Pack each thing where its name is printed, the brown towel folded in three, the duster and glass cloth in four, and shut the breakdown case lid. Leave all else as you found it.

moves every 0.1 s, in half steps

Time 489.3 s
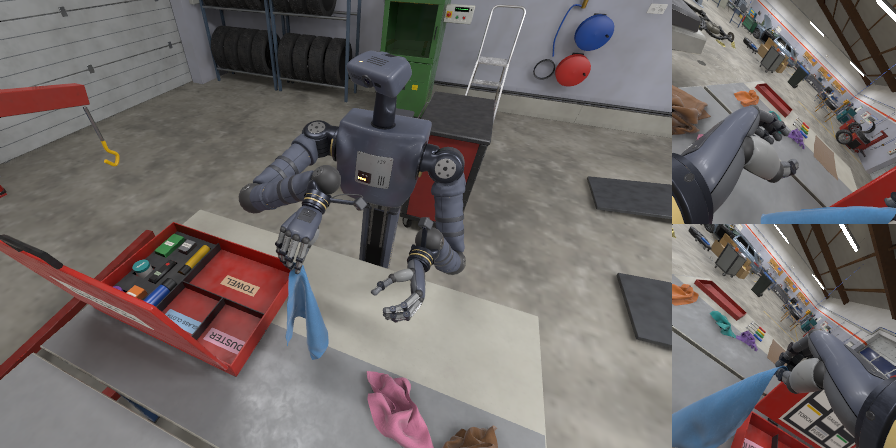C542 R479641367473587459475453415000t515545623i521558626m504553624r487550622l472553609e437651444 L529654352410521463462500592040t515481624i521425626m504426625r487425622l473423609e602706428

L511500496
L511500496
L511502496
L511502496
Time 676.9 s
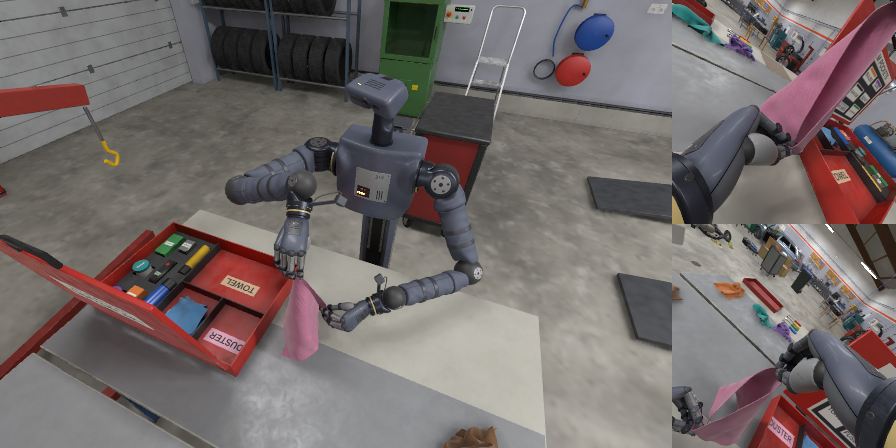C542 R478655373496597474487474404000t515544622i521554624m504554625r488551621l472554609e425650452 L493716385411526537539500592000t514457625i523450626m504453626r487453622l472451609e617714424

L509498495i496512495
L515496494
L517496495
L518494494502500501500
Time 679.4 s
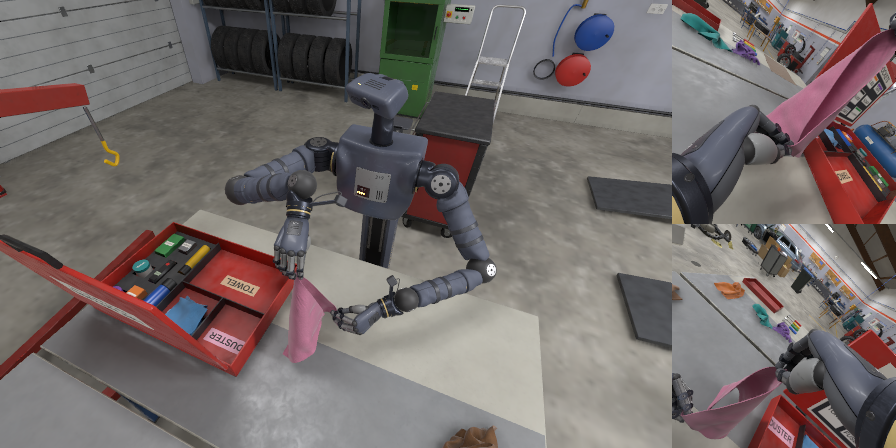C542 R478655373496597474487474404000t515544622i521554624m504554625r488551621l472554609e425650452 L502713381411528536538500592000t513456625i521449626m504451626r487453622l472451609e626708421

L527480483492498488500
R499502502500502500500 L534474476488498483500
R497502500500504500500 L536470475487498482500
R496502499500504500500 L539468475485498480500
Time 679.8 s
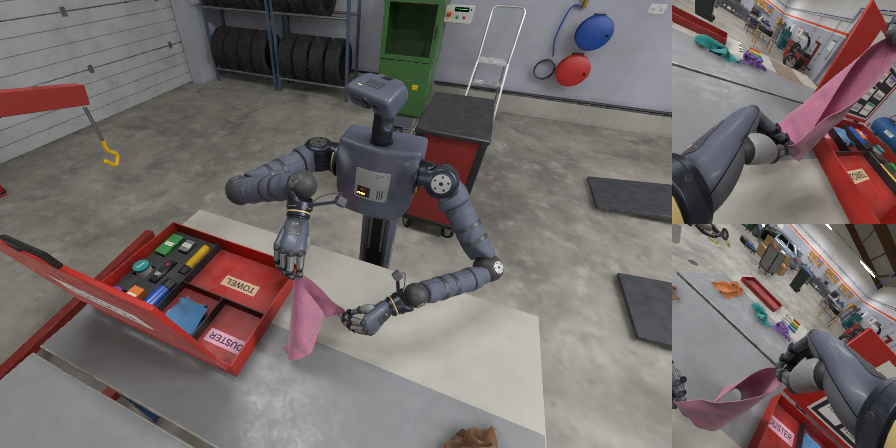C542 R478655373496597475485474405000t515544622i521554624m504554625r488551621l472554609e424650452 L509709377415541532537503593000t513456625i521449626m504451626r487453622l472451609e630703419

R497502500500504500500 L537466473486496479500
R497504500500506500500 L536466475486496479500
R497504500500506500500 L534464474485498480500
R494504501500508500500 L533462475485498480500
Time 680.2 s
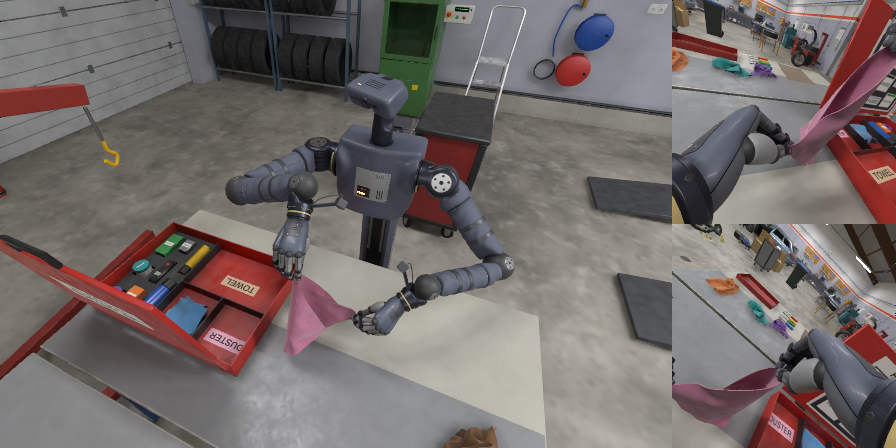C542 R477656373495597475481474405000t515544622i521555624m504554625r488551621l472554609e425650452 L517702370421557525535508593000t513456625i521449626m504451626r487453622l472451609e635696415

R494504501500508500500 L530460475486498479500
R494506501500508500500 L527458476486498479500
R493506502500508500500 L524456476486496479500t504480492
R493506502500508500500 L522456476486496479500
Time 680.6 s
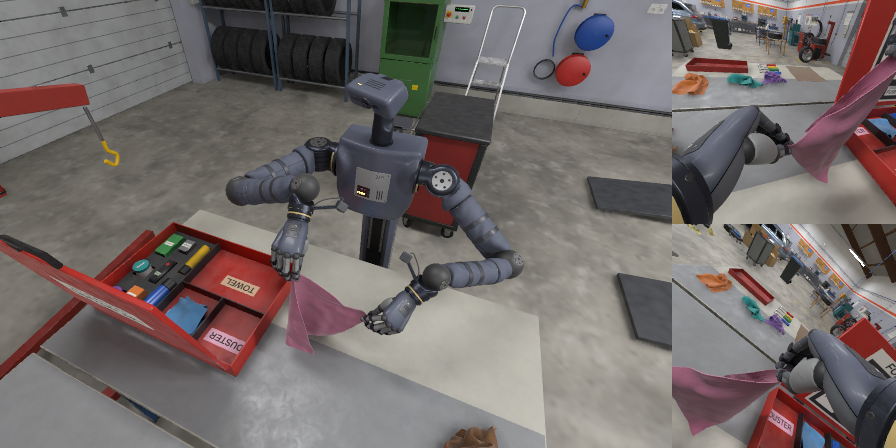C542 R476657373494597475475474407000t515544622i521555624m504554625r488551621l472554609e425650452 L524693365431571516534512593000t513456625i521449626m504451626r487453622l472451609e636688410

R494506501500510500500 L519454477485498480500
R494506501500510500500 L515452479485498480500
R494506501500508500500 L512450479486496479500e488464470
R496504502500506500500 L508448481486496479500
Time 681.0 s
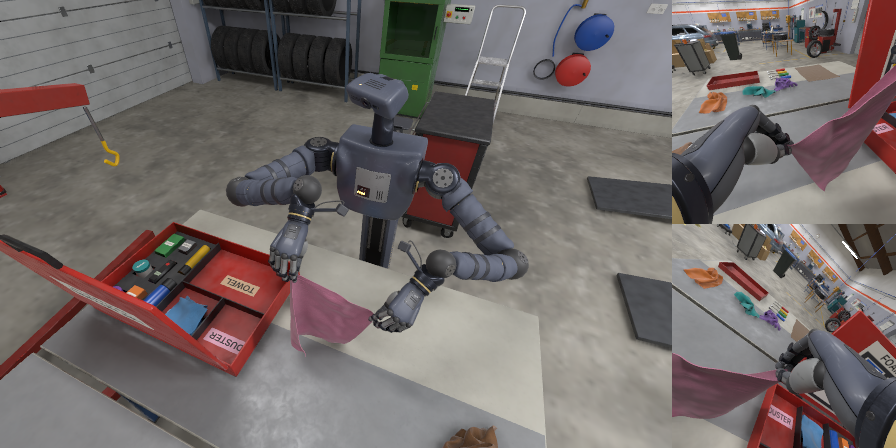C542 R474658373492597476469474409000t515544622i521555624m504554625r488551621l472554609e425650452 L528683359443582507534517592000t513456625i521449626m504451626r487453622l472451609e634681404

R496504502500506500500 L506448479486498479500
R497504500500506500500 L502448481486498479500
R497504500500504500500 L499446482487496482500
R497502500500504500500 L497446485485498480500
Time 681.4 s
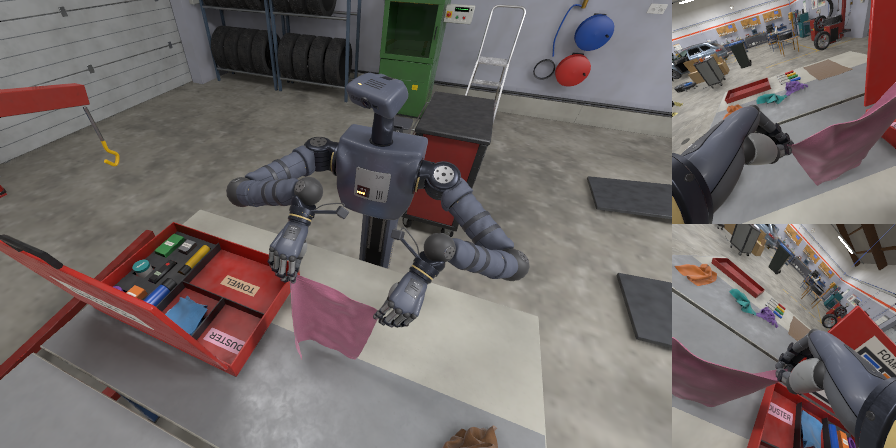C542 R474659373491597476465474410000t515544622i521555624m504554625r488551621l472554609e426651451 L529672354456590496535521591000t513456625i521449626m504451626r487453622l472451609e628674397

R496502502500504500500 L496448486486498479500
L493452487487496482500
R499502502500502500500 L494460488490498484500
L496472492493498489500
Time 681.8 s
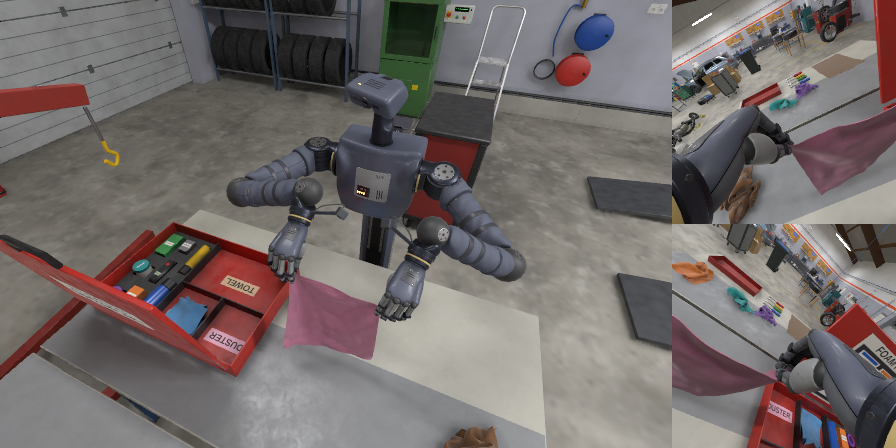C542 R473660374491597476464474411000t515544622i521555624m504554625r488551621l472554609e426651451 L528663351467594488536524590000t513456625i521449626m504451626r487453622l472451609e620667391

R501500498 L499482494495498493500
hold
hold
hold
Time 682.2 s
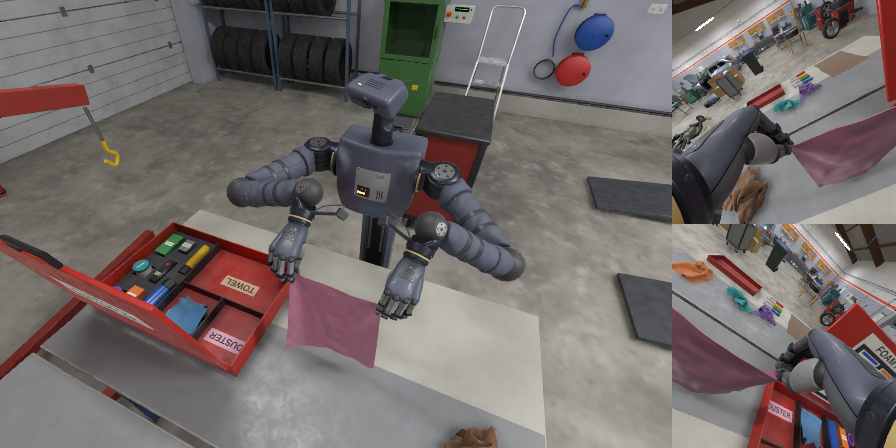C542 R473660373490597476463474411000t515544622i521555624m504554625r488551621l472554609e426651451 L528660350472595485537525589000t513456625i521449626m504451626r487453622l472451609e618665390

hold
hold
hold
hold
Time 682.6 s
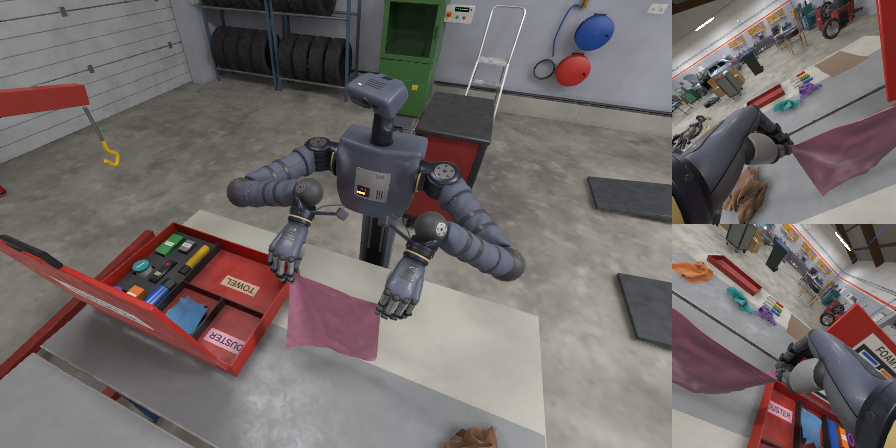C542 R473660373490597476463474411000t515544622i521555624m504554625r488551621l472554609e426651451 L528660350472595485537525589000t513456625i521449626m504451626r487453622l472451609e618665390

hold
R499500502
hold
hold
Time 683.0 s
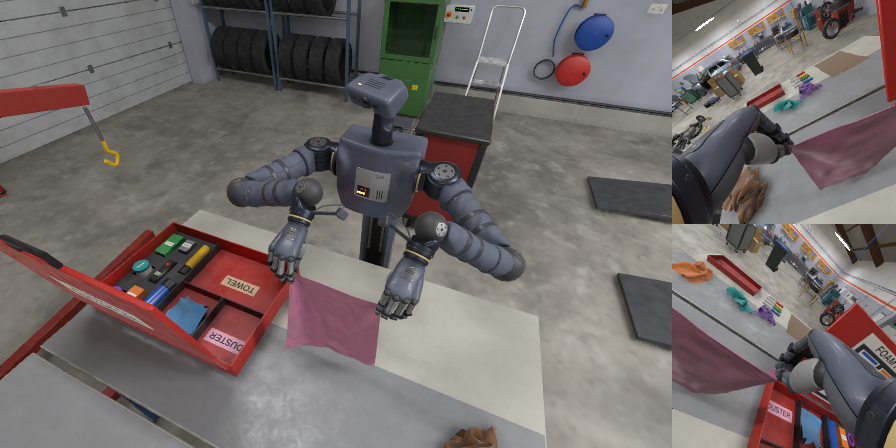C542 R473660374490597476463474411000t515544622i521555624m504554625r488551621l472554609e426651451 L528660350471595485537525589000t513456625i521449626m504451626r487453622l472451609e618665390

hold
hold
hold
hold
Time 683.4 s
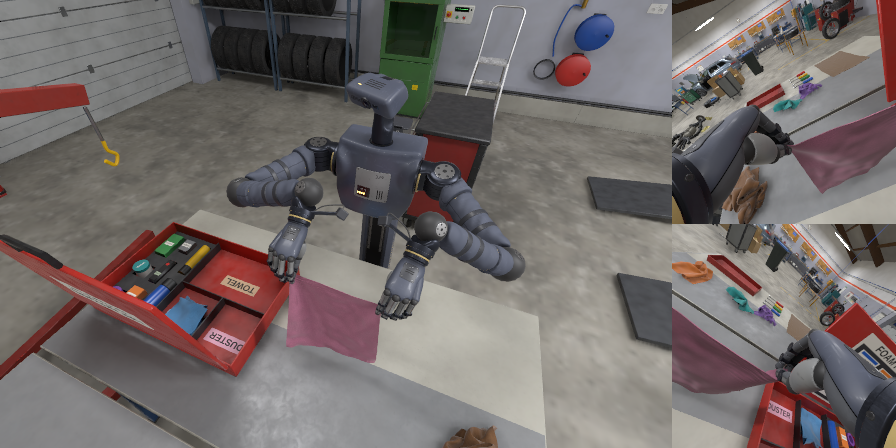C542 R473660374490597476463474411000t515544622i521555624m504554625r488551621l472554609e426651451 L528660350471595485537525589000t513456625i521449626m504451626r487453622l472451609e618665390

hold
hold
hold
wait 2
R500504497 L498504499
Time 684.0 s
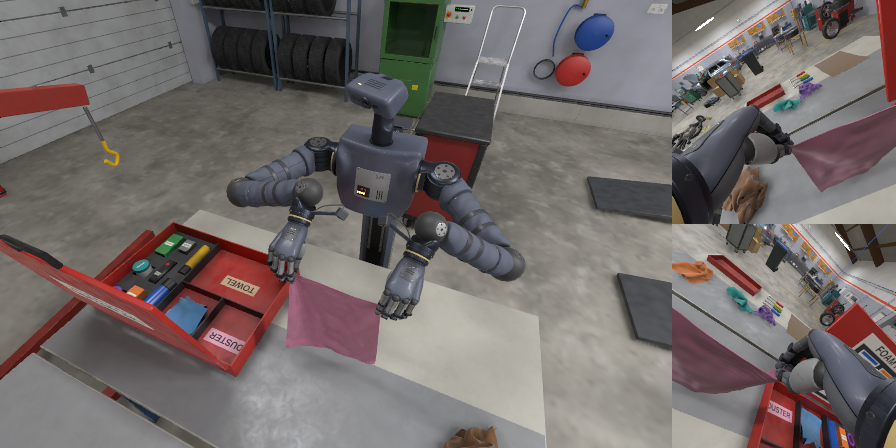C542 R473660374490597476463474411000t515544622i521555624m504554625r488551621l472554609e426651451 L528660350471595485537525589000t513456625i521449626m504451626r487453622l472451609e618665390

R497508495 L498508496
R495518491499500502500 L496518489
R493526484 L494526485499502502500
R491534480499502502500 L492534481496502502500
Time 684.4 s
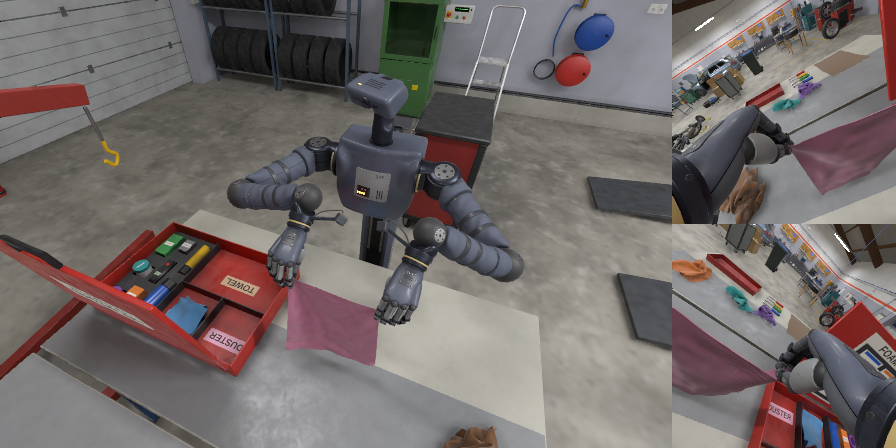C542 R472664371490596476463474411000t515544622i521555624m504554625r488551621l472554609e426653451 L527664348471594485537526589000t513456625i521449626m504451626r487453622l472451609e619667391

R491538480497502500500e496512505 L492538478
R491540480497500500500e495514506 L490540477497500500500
R488538480496500502500 L491540480
R493538487 L496538489497500503500
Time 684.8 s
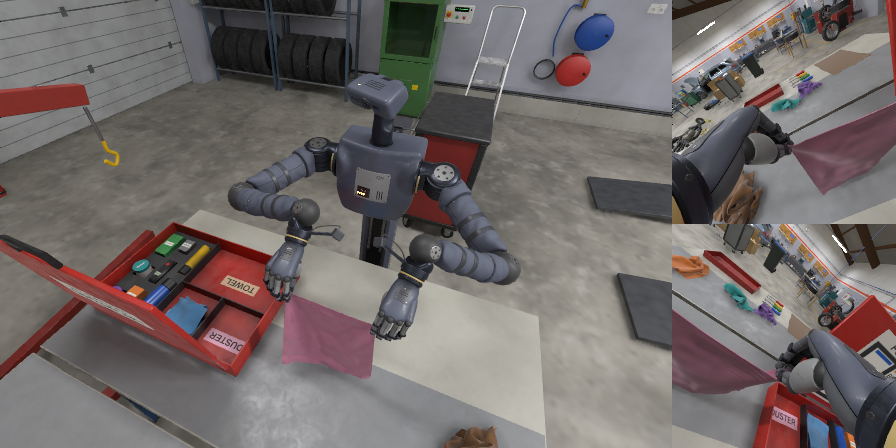C542 R470672367489596474463472412000t515544622i521555624m504554625r488551621l472554609e425657452 L526672343471594483537528589000t513456625i521449626m504451626r487453622l472451609e618672392

R498536499 L501536498497500503500e516514513
R506534512497500500500 L507534511
R511534524 L510532523497500500500
R512532530499500502500 L513532531
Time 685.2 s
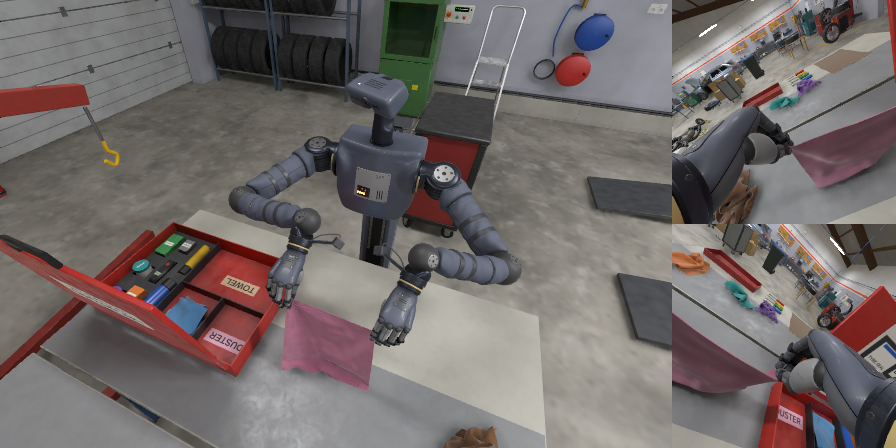C542 R471680368488595472463470412000t515544622i521555624m504554625r488551621l472554609e424661454 L527680345469593481537530588000t513456625i521449626m504451626r487453622l472451609e622675395

R512532533 L514530534
R514532534 L514532534
R514532534500500500500 L512532533
R513532531 L512532533
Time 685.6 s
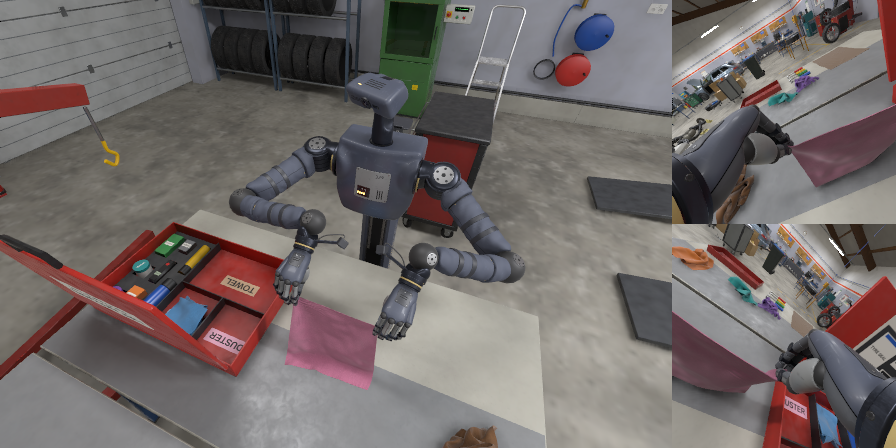C542 R473687376488595472463469412000t515544622i521555624m504554625r488551621l472554609e423666457 L529687352469593481537530588000t513456625i521449626m504451626r487453622l472451609e628678399

R513534531 L513532531
R515532533 L515532533
R513532531503500500500 L515534533
R512534533 L513534531
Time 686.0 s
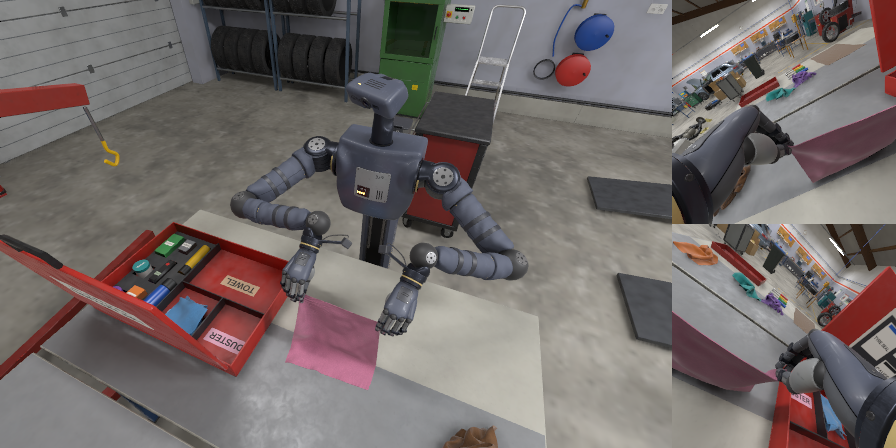C542 R476693382488595472463470412000t515544622i521555624m504554625r488551621l472554609e423670459 L532693358469593481537530588000t513456625i521449626m504451626r487453622l472451609e633681404

R512534533e497514510 L512534530503500500500
R513534531501500498500e498512509 L512532533
R512532530503500500500 L512532533503500497500
R513534531503500500500 L513534531
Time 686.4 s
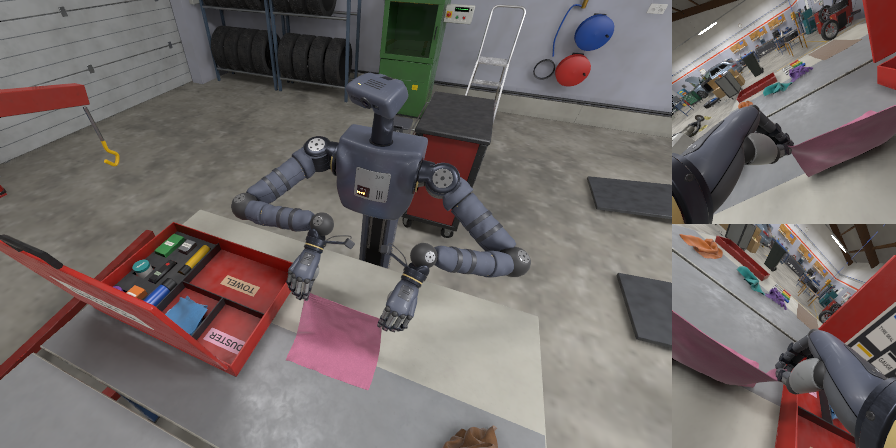C542 R479702389488596474463471412000t515544622i521555624m504554625r488551621l472554609e422674461 L535701366470594482537529588000t513456625i521449626m504451626r487453622l472451609e637682408

R513534531 L513534531
R513534531503500500500 L513534531503500500500e522498518
R513532531 L513534531
R513532531501500498500 L513532531503500500500
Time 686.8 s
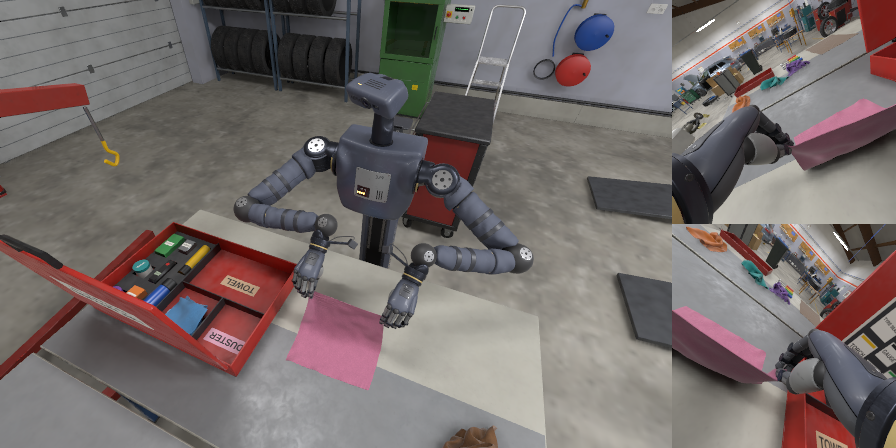C542 R482709396489596475463472411000t515544622i521555624m504554625r488551621l472554609e423679463 L538709373470594483537528589000t513456625i521449626m504451626r487453622l472451609e642683412

R513532531 L513532531
R510530529503500500500 L511528527
R508526525 L510526523501500498500
R506518515 L506518518
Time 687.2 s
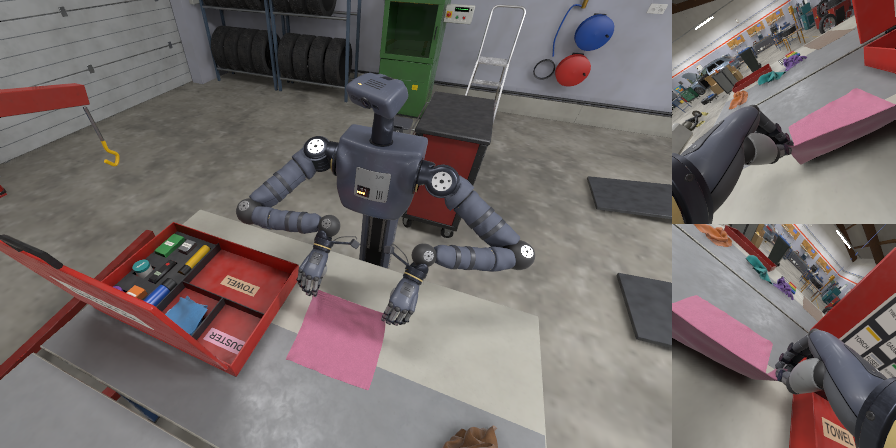C542 R485715402489596476463474411000t515544622i521555624m504554625r488551621l472554609e424683466 L541715379471594484537527589000t513456625i521449626m504451626r487453622l472451609e645684416

R505512509 L502510510
L502506504
hold
L500500500
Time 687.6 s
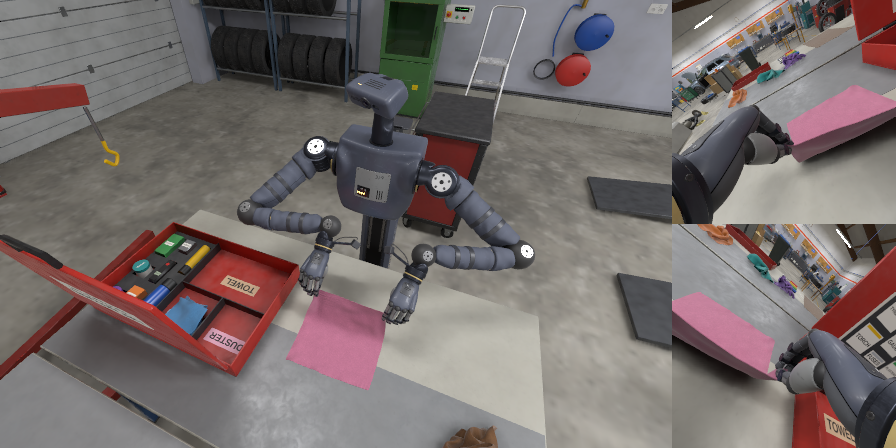C542 R485717404489597476463474411000t515544622i521555624m504554625r488551621l472554609e424684466 L541717380471594484537526589000t513456625i521449626m504451626r487453622l472451609e646684417

hold
hold
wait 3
R497500495501500498500e496490499 L498500493503500500500
R493502487503500497500 L494500488
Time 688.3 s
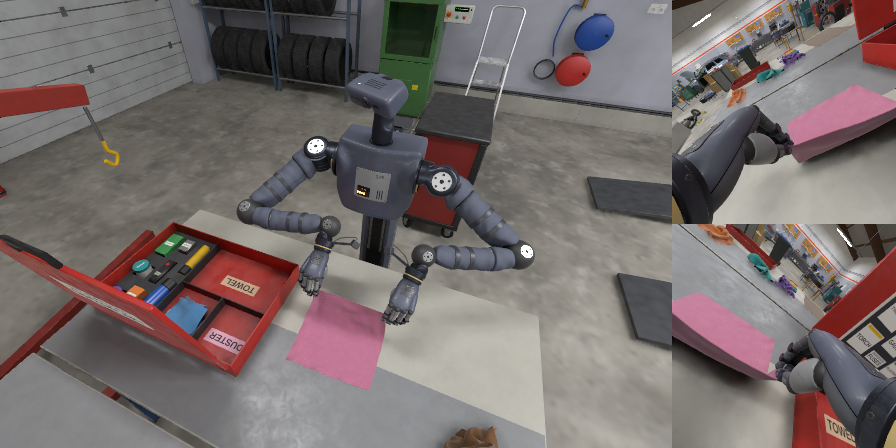C542 R485717403490597477462475411000t515544622i521555624m504554625r488551621l472554609e424683466 L541717379471595485537525589000t513456625i521449626m504451626r487453622l472451609e645684416

R489502476505500497500 L491502480504500498500
R488504470507500498500 L489504473505500497500
R488504467507500498500 L488504467505500497500
R487504469505498497500 L487504469507500498500
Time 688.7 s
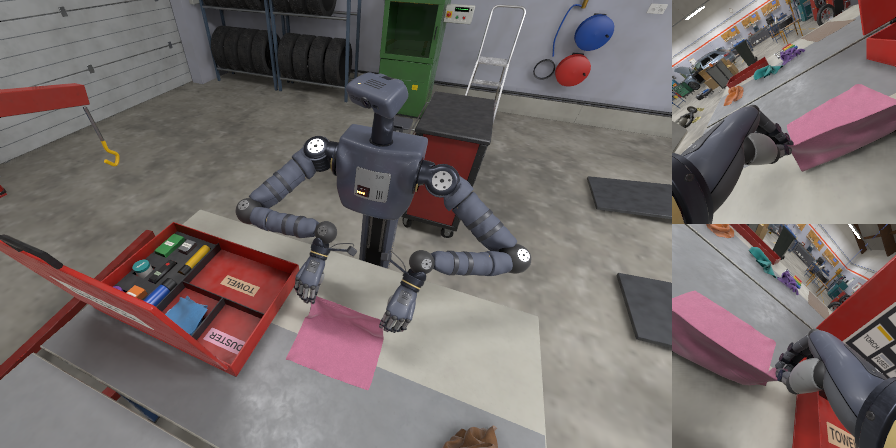C542 R482718396492598482462480410000t515544622i521555624m504554625r488551621l472554609e423682465 L539718374473596489538521590000t513456625i521449626m504451626r487453622l472451609e642685413

R487504469505500497500 L488504470507500498500
R485506470505500497500 L487504472505500497500
R488510470505500497500 L489508473505500497500
R489514473505500497500e501492493 L489514473507500498500
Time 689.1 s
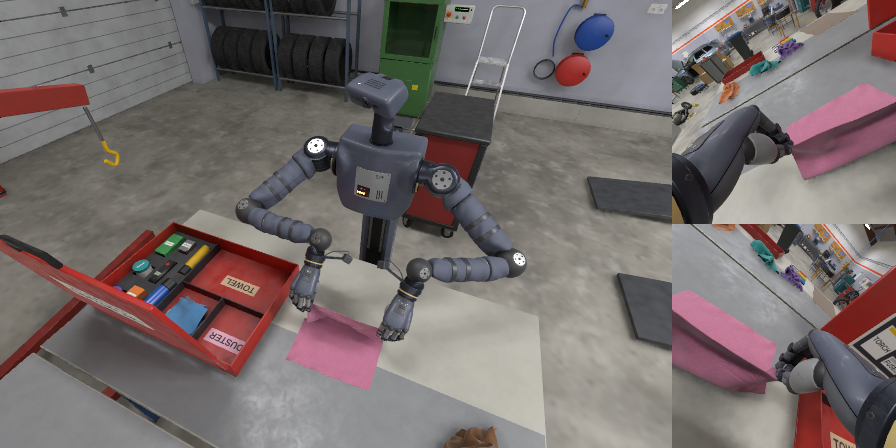C542 R480720390495599486462485409000t515544622i521555624m504554625r488551621l472554609e424681464 L536719368475597494538515591000t513456625i521448626m504451626r487453622l472451609e637686410

R489516473505500497500 L490518474
R489518473504500498500 L490518474504500498500
R490518474504500498500 L490516474505500497500
R489518473504500498500 L490516474505500497500
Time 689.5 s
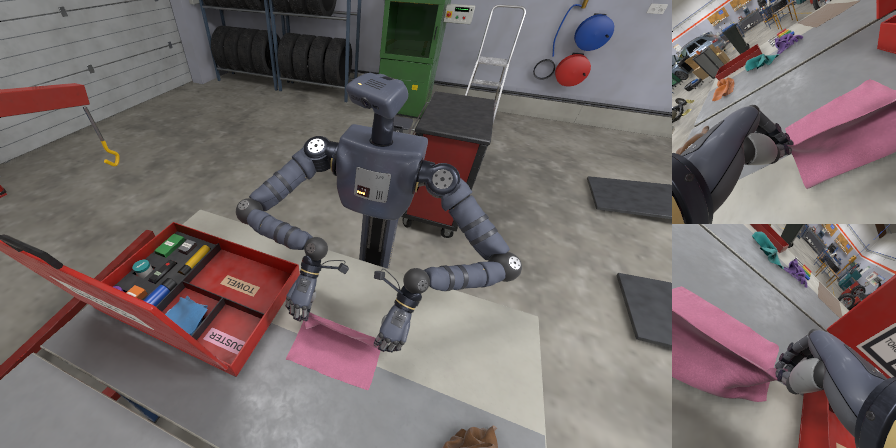C542 R477724384496599490462489408000t515544622i521555624m504554625r488551621l472554609e424680463 L534723362477597498538511592000t513456625i521448626m504451626r487453622l472451609e633688408

R487516472504500498500 L489518476507500498500
R489516473507500498500 L490518474
R489516473507500498500 L490516474504500498500e482498488
R489516473505500497500 L490518474505500497500
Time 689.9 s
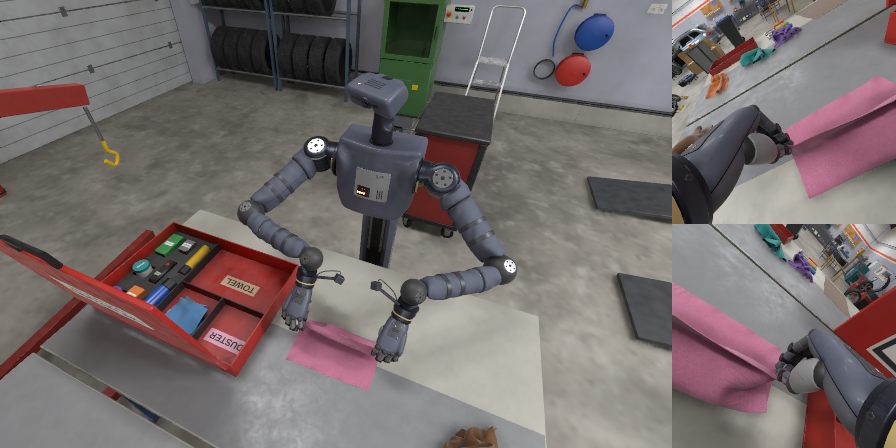C542 R475728378498600495462494408000t515544622i521555624m504554625r488551621l472554609e426681460 L532727356479598502539506592000t513456625i521448626m504451626r487453622l472451609e629689405

R489516473504500498500 L489518476507500498500
R489518473505500497500 L489518476507500498500
R489516473505500497500 L490516474505500497500
R487516472507500498500 L490516474505500497500
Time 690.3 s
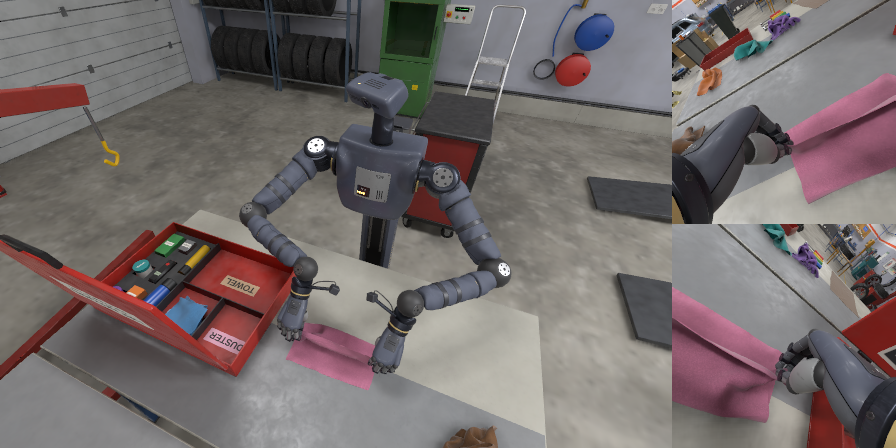C542 R472731373500600498461499408000t515544622i521555624m504554625r488551621l472554609e428681458 L529731352480598507539502592000t513456625i521448626m504451626r487453622l472451609e623689403

R489516473506500499500 L489518476507500498500
R489516473504500498500 L490518474507500498500
R489516473505500497500 L490516474505500497500
R489516473505500497500 L490516474505500497500
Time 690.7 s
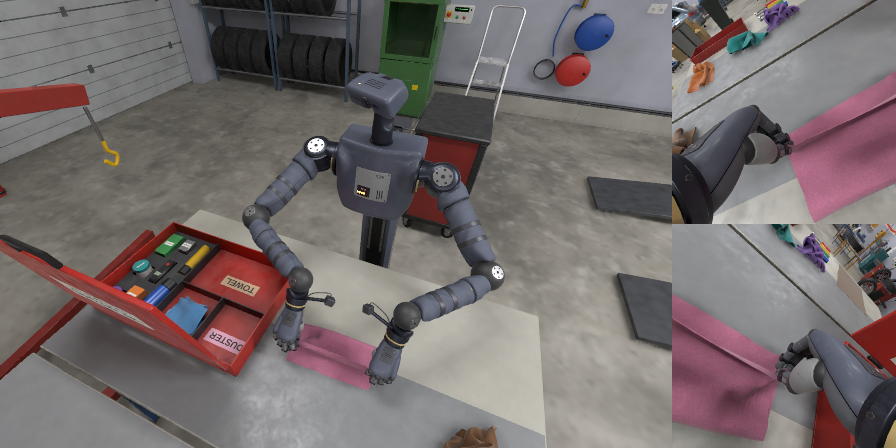C542 R470735366502600504462504408000t516544622i521555624m504554625r488551621l472554609e432681455 L527735346483598512539495592000t513456625i521448626m504451626r487453622l472451609e618690400

R487518474504500498500e514496483 L489520476505500497500
R490520477507500498500e515498484 L490520477504500498500
R492518481e514498486 L493516484504500498500
R494512488503500500500 L496510489
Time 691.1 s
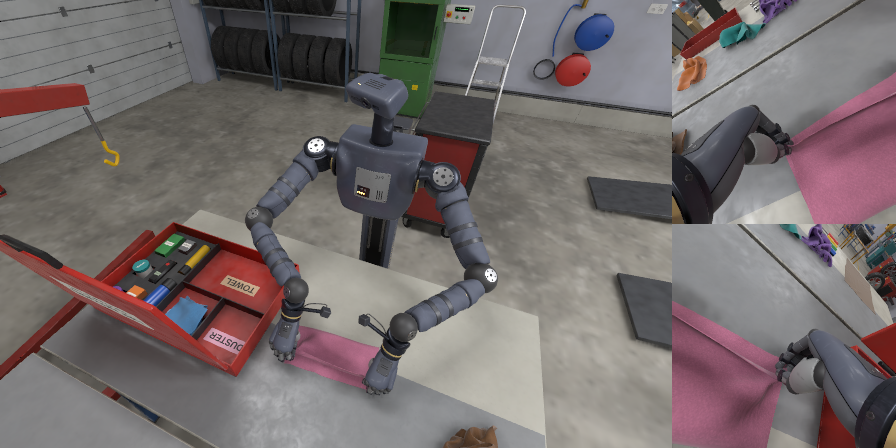C542 R468739362504600508462509408000t516544622i521555624m504554625r488551621l472554609e435681451 L525739341484597516539491592000t513456625i521448626m504451626r487453622l472451609e612691398

R497506495 L499504494
L501502498500498500500
L500500500
hold
hold
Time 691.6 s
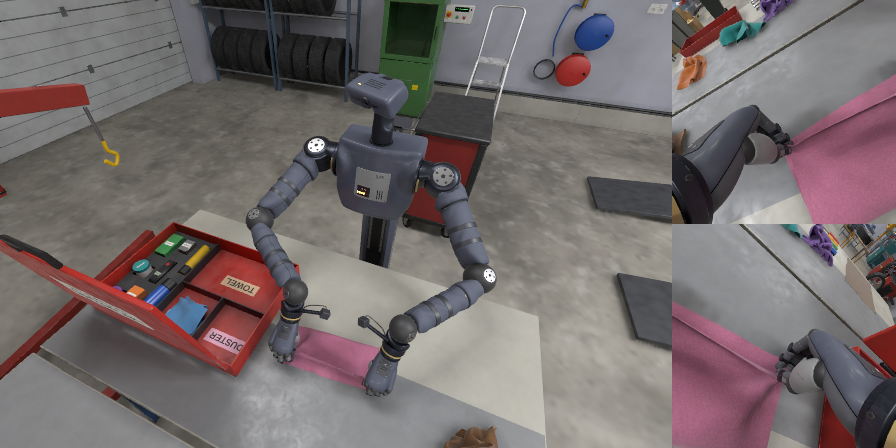C542 R467740361504600508462509408000t516544622i521555624m504554625r488551621l472554609e436681451 L525740341484597516538491592000t513456625i521448626m504451626r487453622l472451609e611691398

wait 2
R498498499 L500500497
R497498495t500499500i500499500m500501500r500502500l500502500 L498500496t503486495i499511496m500505497r500498500l500499501
R495498493t500493501i500503500m500504500r500506500l500506500 L497498495t502501498i500497500m499494500r500490500l499492501
R495498493t499490502i500505501m500506501r500509500l500507500 L498498493t502503499i500499499m500496499r500493500l500494500
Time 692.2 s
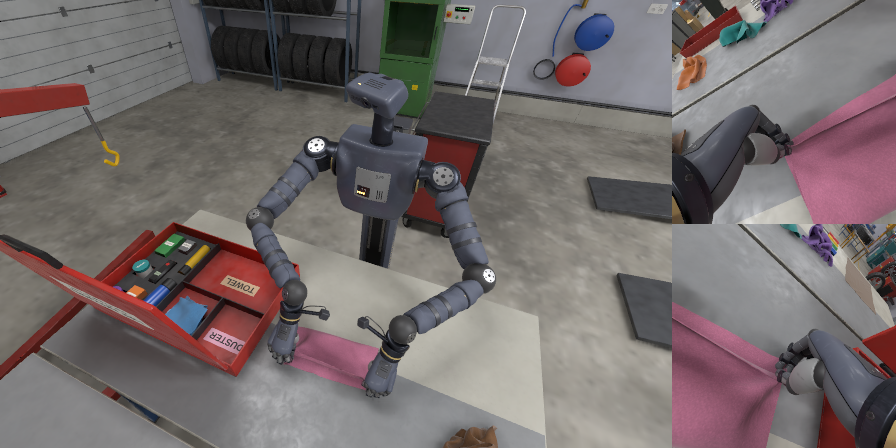C542 R467740361504600508462509408000t515542623i521555625m504556625r488554621l472556609e436680450 L525740340484597516538491592000t512457625i521448626m504450626r487450622l472448610e610691398

R495498493t500487502i500509501m500508501r500511500l500509500 L498498493t503512499i500489499m500490500r500489500l500488500
R498498493t500493501i500505501m500504501r500506500 L496498492t504504500i501491500m500498499r500498500l501497500
R498498493t500491500i500508500m500508500r500508500l500509500 L496498492t503511500i501487498m500491500r500492500l500492500
R496496492t500497500i500502500m500503500r500503500l501504500 L498496493t500503500i500496499m500496500r500496500l500497500
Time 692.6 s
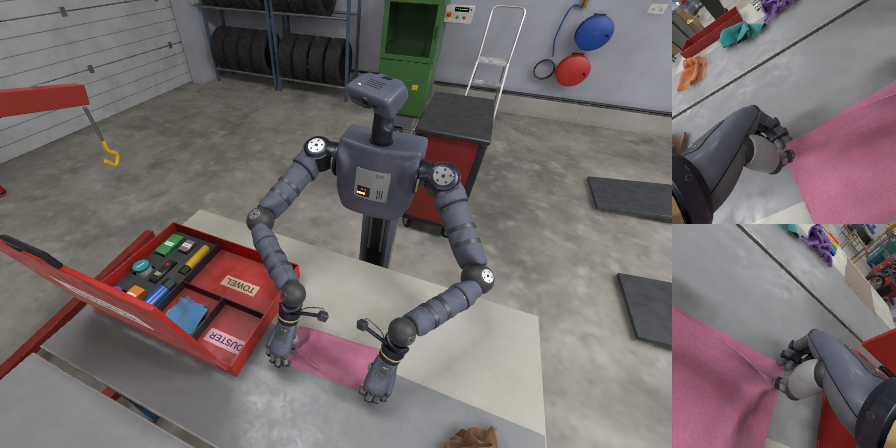C542 R466739359504600508462509408018t515530624i521563626m504564626r488564621l472566609e437680450 L524739338484597516538491592010t516466624i521439625m504442625r487442622l472440610e609690397

R495490493t500494500i500506500m500506500r500506500l501506500 L498490493t499510500i500491500m500488500r500491499l500492500
R495484496t500497500i500503500m500503500r500503500l500503500 L501484493t499504500i500497500m500495500r500495500
R495478496t500496500i500504500m500504500r500504500l500504500 L499478494t500507500i500494500m500493500r500492500l500492500
R495476496t500497500i500503500 L499474494r500495500
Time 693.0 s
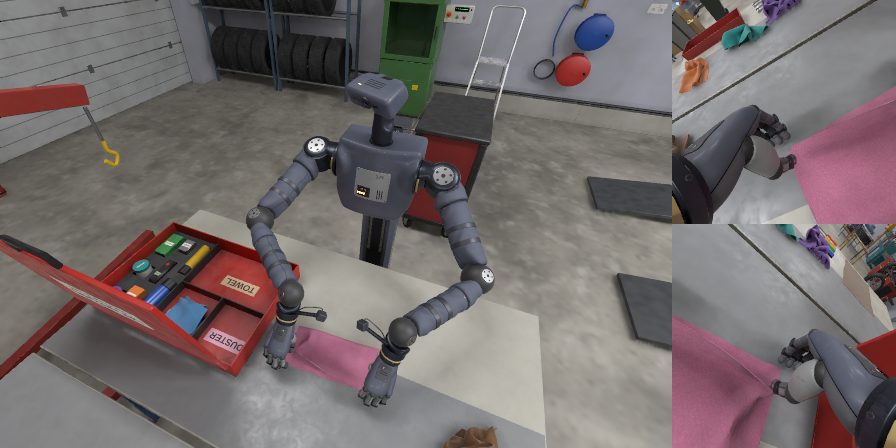C542 R465737358503600508462509408028t515525624i521568625m504569625r487569621l472571609e436679449 L524737337484597516538491592025t515473624i521433625m504433625r487434621l472432610e608689396

R497474497l500502500 L499472494t500504500m500496500r500496500l500495500
R497474497t500498500m500501500r500501500 L501474496i500498500r500498500
R497476497l500501500 L501476496
R497480497 L500480497
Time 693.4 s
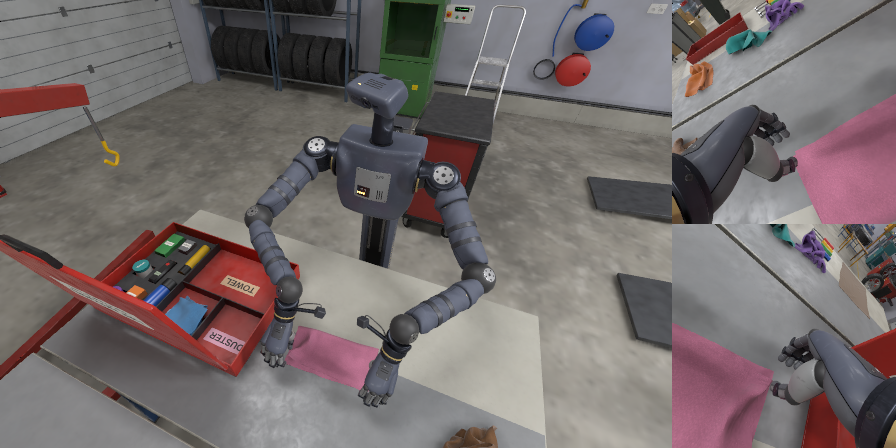C542 R464731357503600508462509408033t515523624i521571626m504571626r487571621l472573609e436676449 L524731335484597516538491592033t515477624i521429625m504429625r487429622l472426610e608687395

R498488499 L501490498
L500498500
R500500500 L500500500
hold
Ri500501500m500501500r500501500l500501500
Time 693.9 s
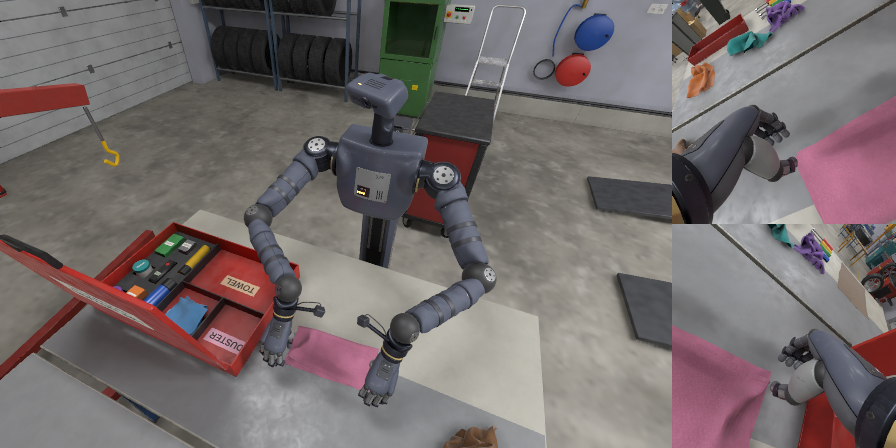C542 R464729357504600508462509408034t515522624i521571626m504571626r487571621l472574609e435676448 L524729335484597516538491592033t515477624i521429625m504429625r487428622l472426610e608686395

R503500500500496500500 L502498501
R507498501500492500500t500498500i500502500m500502500r500502500l500502500 L504498501499502502500
R512498502498484499500l500502500 L507498501496502502500
R516496503498476499500t500496500i500503500m500503500r500503500l500503500 L512496502
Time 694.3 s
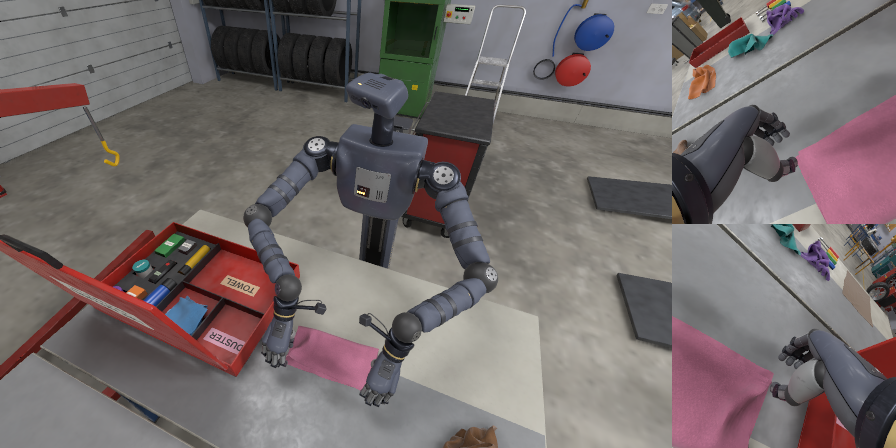C542 R466729357503600508470508405037t515521624i521573626m504573626r487574621l472576609e435676449 L525729335484598514539493592033t515477624i521429625m504429625r487428622l472426610e610687395

R520496504498470499500r500503500l500503500 L513494503495500503500
R523494503497466500500t500497500i500503500m500503500r500503500l500503500 L517492504492502504500t500501500r500499500e531494507
R523494503498464499500t500497500i500503500m500503500r500503500l500503500 L523490503489504504500
R524494502497464497500t500497500i500503500m500503500r500503500l500503500e493492502 L526488503488504506500
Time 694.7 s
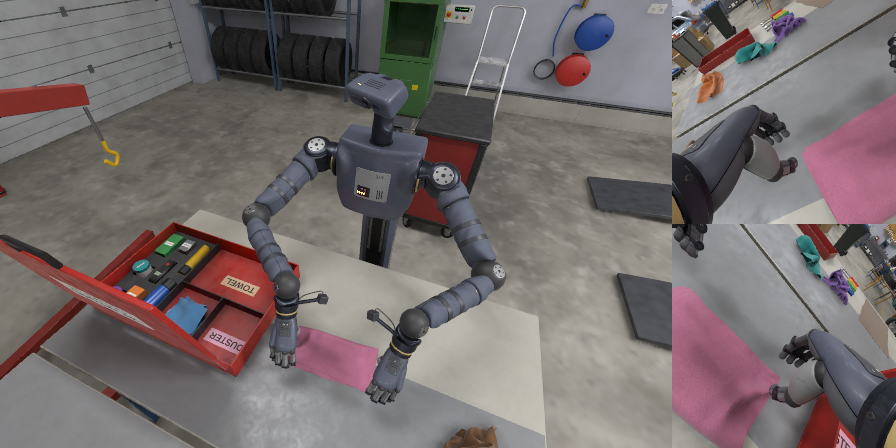C542 R471728357502600507496507400045t515517624i521577626m504577626r487577621l472580609e434676450 L529727336481598508541500591034t515478624i521429625m504429625r487428622l472426610e616686397

R524494502497466497500t500496500i500504500m500504500r500504500l500503500 L530490504488502506500
R526496503497466500500l500503500 L532488505488502506500m500499500l500499500
R526496503497464500500t500496500i500504500m500504500r500504500l500504500 L532486505487504507500
R524496502498464499500 L535488505487504507500
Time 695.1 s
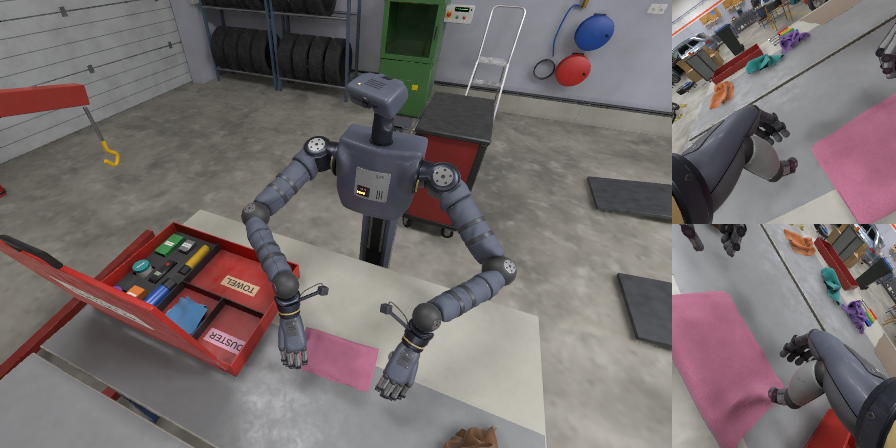C542 R476727358500600505522505403054t515513624i521581626m504581626r487582621l472584609e433675450 L536724336476597499543511590034t515478624i521429625m504428625r487428622l472426610e625685401

R523496503498466499500t500496500i500503500m500503500r500503500l500503500 L536490506487504507500
R525496504497466497500i500503500m500503500r500503500l500503500 L533490506487504507500
R527500504497464497500t501497500i500503500m500503500r500503500l501501500 L535492508487504507500
R527504504498464499500t501497500i500503500m500503500r500503500l500503500 L537494509487504507500i500499500
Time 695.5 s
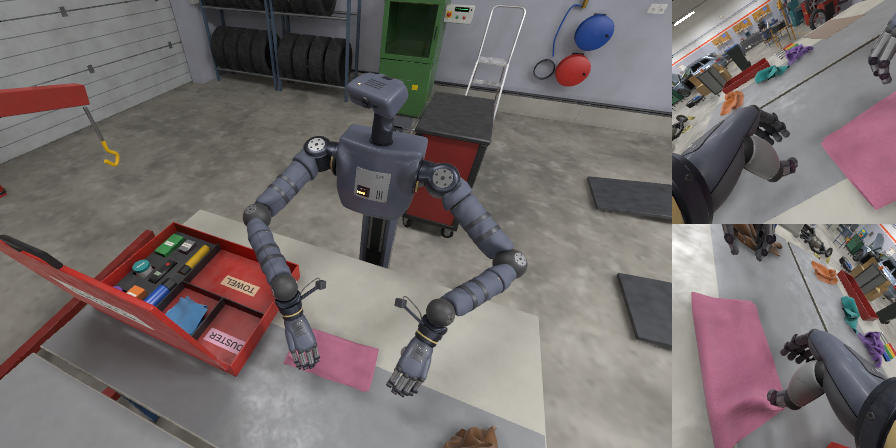C542 R482727358500600504548503412061t515509624i521585626m504585626r487585621l473587609e434675449 L543722337471595489544523587035t515478624i521429625m504428625r487428622l472425610e635684406

R527506504498464499500t500497500l500502500 L538496510487504507500
R529508505498464499500t500497500i500503500m500503500r500503500l501500500 L538498510485504506500
R528510507497466500500l500501500 L538500513485502506500
R528508507497466500500t500497500i500503500m501503500r500503500l500503499 L540502514487502507500
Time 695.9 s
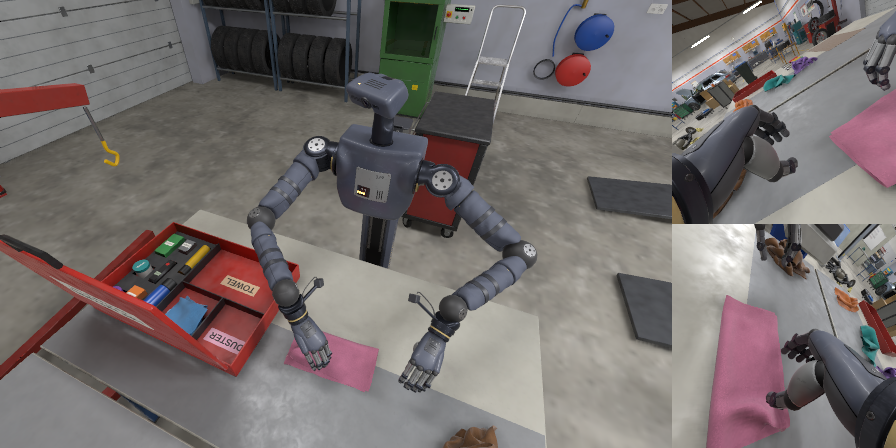C542 R488729359499600502569502428067t515506624i521588626m504588626r487588621l473590609e438677447 L552722340466592480545535582035t515478624i521428625m504428625r487428622l472425610e644681413

R529508505498464499500 L540504517487504507500
R527508504498464499500t500497500i500503500m500503500r500503500l500503499 L543504517485504509500
R529508505497464497500i500502500r500502500e523500485 L540506517487504507500
R529508505496466499500t500498500i500502500m500502500r500502500 L540506517485504506500
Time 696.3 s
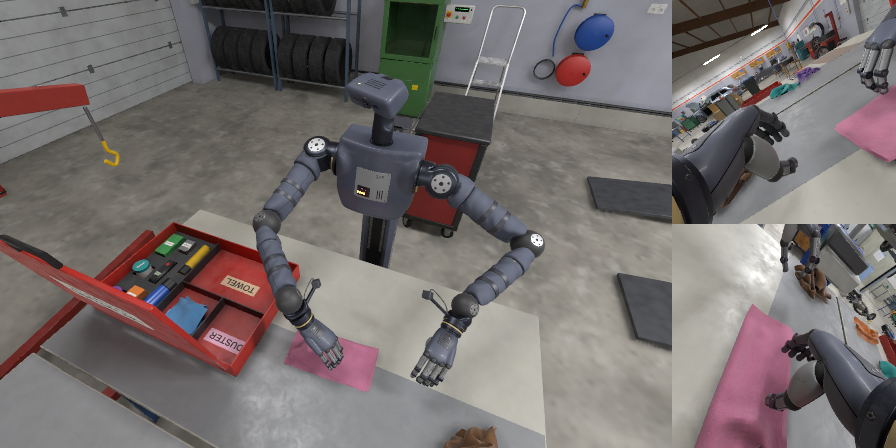C542 R495730360500600500586500449073t515503624i521591626m504591626r487591621l472593608e443678444 L561722343461587471545546577035t515478624i521428625m504428625r487428622l472425610e653678422

R525510504497468500500 L536504516488504506500
R522512505500472500500t500498500i500501500m500501500r500501500l500501500 L533504516489504504500
R517514504500478500500 L530504511489502504500
R512518502498486499500 L524504509491502505500
